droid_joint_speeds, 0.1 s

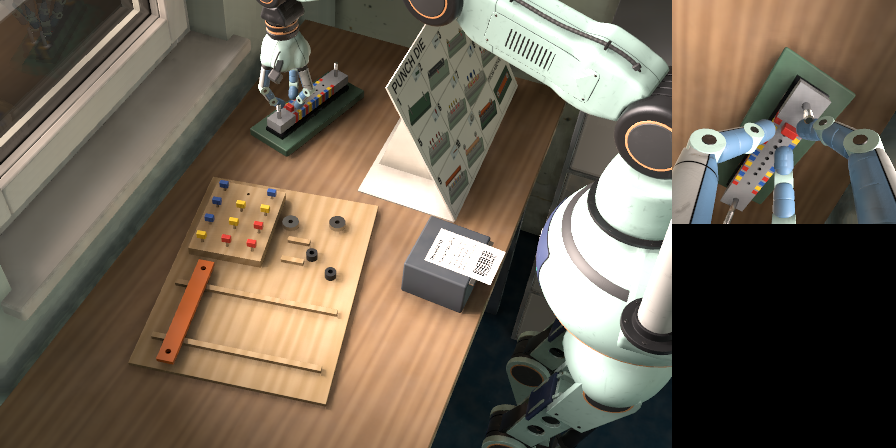R joints 13 69 45 1 68 1, 646 -153 85, -9 3 -100, 96 -26 -10, 22, tips 0 -18 146, 18 11 146, -16 9 147. Torso joints 322. Base. Camera 85 963 1149, 25 -61 -75, -92 -40 1

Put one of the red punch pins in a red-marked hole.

[-0.24, -0.59, 0.78, -0.02, -0.25, -0.01, 0.85, 0.000, 0.000, 0.000, 0.000, 0.000, 0.000, 0.000, 0.000, 0.000, 0.000, 0.000, 0.000, 0.00]
